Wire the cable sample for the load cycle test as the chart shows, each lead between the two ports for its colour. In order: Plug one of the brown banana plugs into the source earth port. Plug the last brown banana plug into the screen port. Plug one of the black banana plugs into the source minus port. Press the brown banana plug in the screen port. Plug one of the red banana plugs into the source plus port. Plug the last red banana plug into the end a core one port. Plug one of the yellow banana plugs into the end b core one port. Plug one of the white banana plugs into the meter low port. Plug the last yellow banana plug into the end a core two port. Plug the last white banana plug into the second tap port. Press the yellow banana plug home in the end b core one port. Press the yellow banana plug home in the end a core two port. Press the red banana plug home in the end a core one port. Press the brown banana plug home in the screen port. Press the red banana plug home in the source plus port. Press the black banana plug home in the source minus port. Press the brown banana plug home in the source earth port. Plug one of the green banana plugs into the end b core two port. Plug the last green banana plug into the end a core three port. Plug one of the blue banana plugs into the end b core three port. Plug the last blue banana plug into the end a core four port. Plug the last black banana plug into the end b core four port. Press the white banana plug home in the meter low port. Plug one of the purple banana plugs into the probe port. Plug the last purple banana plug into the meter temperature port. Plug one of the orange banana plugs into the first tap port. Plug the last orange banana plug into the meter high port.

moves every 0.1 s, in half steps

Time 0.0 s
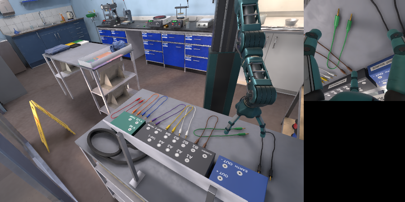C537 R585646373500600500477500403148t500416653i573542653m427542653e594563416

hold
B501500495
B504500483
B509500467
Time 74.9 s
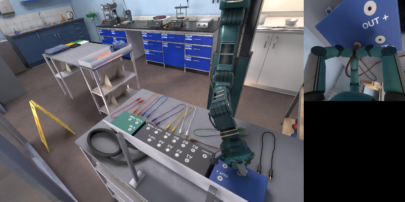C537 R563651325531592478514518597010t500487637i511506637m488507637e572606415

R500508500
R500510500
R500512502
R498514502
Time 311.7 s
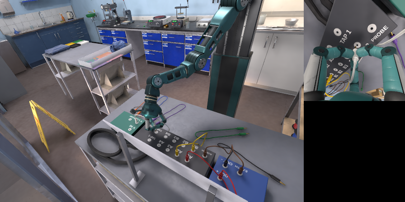C537 R482649385507599487555507583007t500490636i512507638m490506637e544588442

R500502500512500503500
R502504500522500506500
R502504500516500503500
R500504500
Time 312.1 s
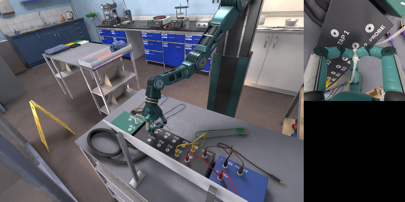C537 R482650385505600497555500584007t500490636i512507638m490506637e544586439

R500502500
hold
hold
hold
hold
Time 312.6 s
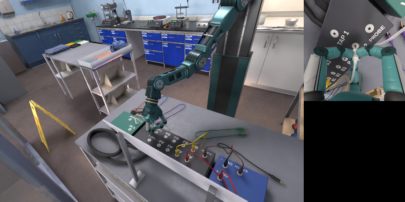C537 R482650385505600497555500584007t500490636i512507638m490506637e544586439

hold
hold
hold
hold
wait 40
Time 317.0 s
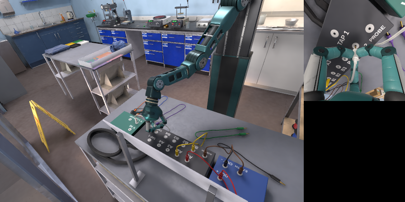C537 R482650385505600497555500584007t500490636i512507638m490506637e544586439

R500504500
R500506500
R500506500
R500506500
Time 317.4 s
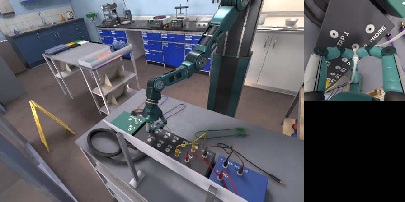C537 R482651385505600497555500584007t500490636i512507638m490506637e544586439

hold
R500502500
hold
hold
R500502500
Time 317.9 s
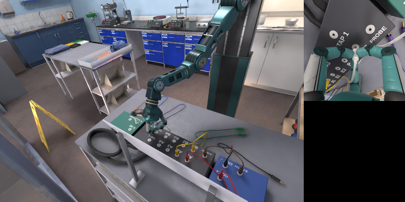C537 R482652385505600497555500584007t500490636i512507638m490506637e544586439

R500504500
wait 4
R500504500
hold
R500504500
hold
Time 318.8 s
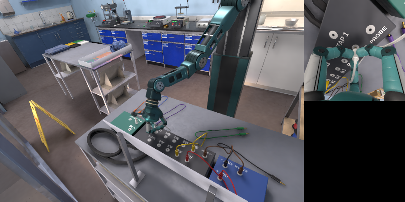C537 R483652385505600497555500584007t500490636i512507638m490506637e544586439

hold
R500506500
R500508502
hold
hold
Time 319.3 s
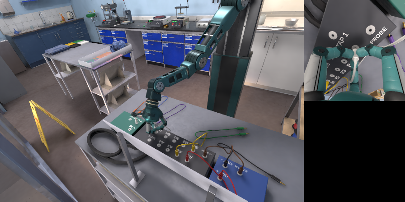C537 R483653385505600497555500584007t500490636i512507638m490506637e543586439

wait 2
R500504500
R500506500
R500506500
hold
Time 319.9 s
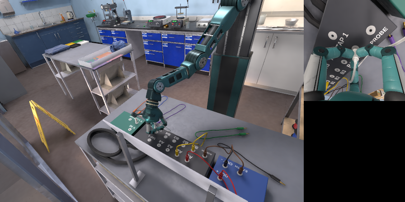C537 R483653385505600497555500584007t500490636i512507638m490506637e543585439

hold
R500504500
R500506500
R500506500
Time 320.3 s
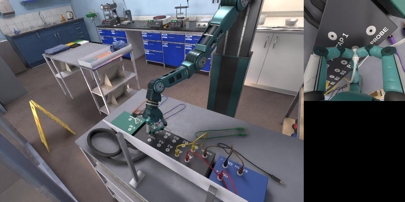C537 R483654385505600497555500584007t500490636i512507638m490506637e543585439

hold
hold
R500506500
R500508500
hold
hold
R500508500
R500510500
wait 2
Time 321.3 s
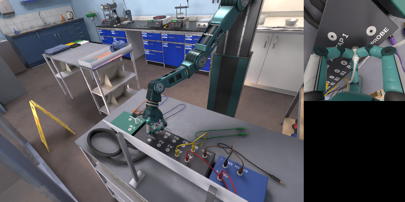C537 R482654385504600497555500584007t500490636i512507638m490506637e543585438

R500510500
R502512500
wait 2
R500508500
R500504500
R500500500
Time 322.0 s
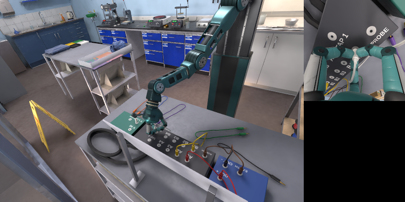C537 R483654385505600497555500584007t500490636i512507638m490506637e543585438

R500498500
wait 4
R500496500
hold
hold
R500494500
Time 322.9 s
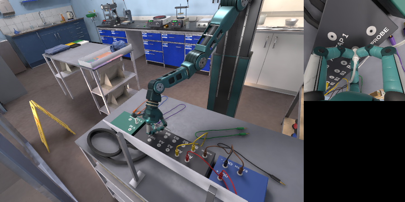C537 R483654385505600497555500584007t500490636i512507638m490506637e543586439

hold
R500494500
hold
hold
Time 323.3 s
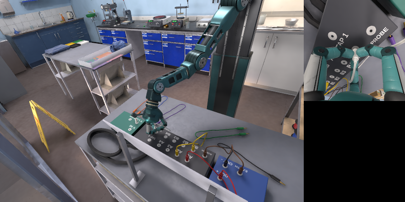C537 R483654385505600497555500584007t500490636i512507638m490506637e543586439

hold
R500496500
R500494500
hold
hold
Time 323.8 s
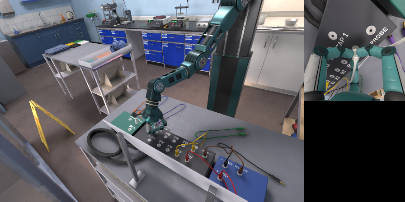C537 R482653385505600497555500584007t500490636i512507638m490506637e543586439

hold
R500502502
R500504502
R502508502
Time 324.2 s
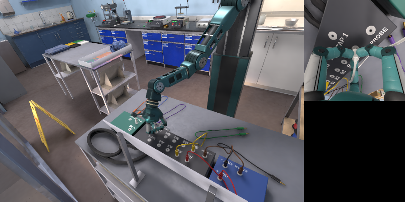C537 R482653385504600497555500584007t500490636i512507638m490506637e543586439

R502512502
R502516502
R502516502
hold
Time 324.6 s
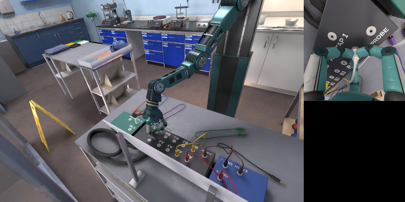C537 R482654385504600497555501584007t500490636i512507638m490506637e543585439

hold
R502514502
R502516502
hold
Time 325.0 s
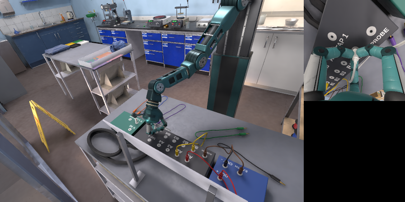C537 R482654385504600497555501584007t500490636i512507638m490506636e543585438

hold
R502516502
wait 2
R502518502
R502520502
hold
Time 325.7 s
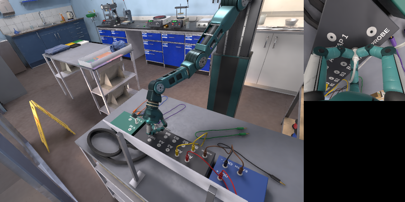C537 R482655385504600497555501584007t500490636i512507638m490506636e543585438

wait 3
R502514504
hold
hold
R502512502
R500506502
R500500502
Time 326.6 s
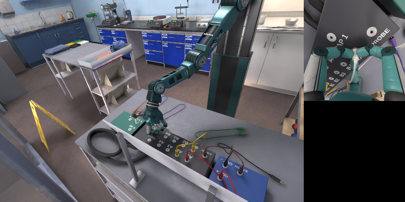C537 R482655385504600497555500584007t500490636i512507638m490506636e543585438

R500496502
R500494502
hold
hold
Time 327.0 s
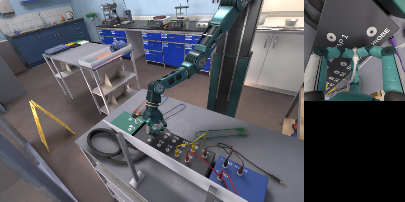C537 R483655385505600497555500584007t500490636i512507638m490506637e543585439

R500496500t500512491i481489483m516491485
R500498500t500503496i490494491m507496492
Rt500493499i501501497m497502498
Rt500490501i506503499m493504500
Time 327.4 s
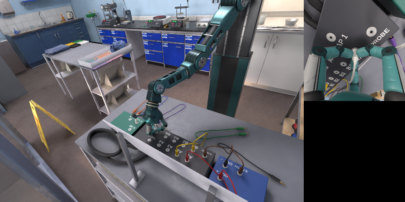C537 R482655386505600497555500584011t500487635i512507636m488507636e543585438

R500498500t500490502i507504499m492505501
Rt500495501m493504501
Ri502501500m497501500
hold
Rm501499500
